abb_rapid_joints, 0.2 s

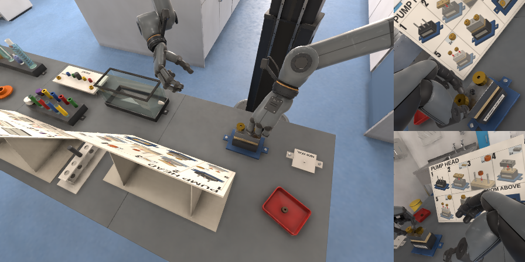R joints 34 67 -94 97 50 26 69, 434 -157 971, -17 82 -55, 98 19 -1, 62, tips 17 7 124, 27 86 124, 6 86 124, -13 40 66. L joints 9 41 -66 98 -13 -50 77, 431 126 891, -2 3 -100, -99 10 2, 7, tips 16 -30 123, 25 -65 123, 6 -44 67, -13 -41 59. Torso joints 911. Base. Camera 783 196 1420, -39 -37 -85, -58 81 -8
T_ROB_R: MoveAbsJ [33.6,66.7,-94.3,97.0,50.1,25.8,68.8], vmax, fine, tool0;
T_ROB_R: g_MoveTo 61.9;
T_ROB_R: Set_thumb [16.9,7.4,123.5];
T_ROB_R: Set_index [27.1,85.9,124.5];
T_ROB_R: Set_middle [5.6,85.8,124.4];
T_ROB_R: Set_ring [-13.1,40.2,66.4];
T_ROB_L: MoveAbsJ [8.9,41.4,-65.7,97.6,-13.0,-49.9,76.6], vmax, fine, tool0;
T_ROB_L: g_MoveTo 7.4;
T_ROB_L: Set_thumb [16.3,-30.5,122.6];
T_ROB_L: Set_index [25.1,-64.6,123.3];
T_ROB_L: Set_middle [5.6,-44.1,67.4];
T_ROB_L: Set_ring [-13.3,-40.8,59.3];
Set_torso [910.8];
Set_base [0.0,0.0,0.0];

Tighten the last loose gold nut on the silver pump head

T_ROB_R: MoveAbsJ [33.8,66.6,-94.5,96.8,50.0,25.9,69.2], vmax, fine, tool0;
T_ROB_R: g_MoveTo 62.1;
T_ROB_R: Set_thumb [16.8,7.6,123.6];
T_ROB_R: Set_index [27.0,86.2,124.2];
T_ROB_R: Set_middle [5.6,85.9,124.4];
T_ROB_R: Set_ring [-13.1,40.2,66.5];
T_ROB_L: MoveAbsJ [18.3,50.4,-74.2,97.9,-1.2,-31.3,59.9], vmax, fine, tool0;
T_ROB_L: g_MoveTo 5.4;
T_ROB_L: Set_thumb [17.3,-30.4,122.6];
T_ROB_L: Set_index [25.1,-65.6,123.3];
T_ROB_L: Set_middle [5.6,-44.1,69.2];
T_ROB_L: Set_ring [-13.3,-40.8,61.0];
Set_base [0.1,0.0,0.0];
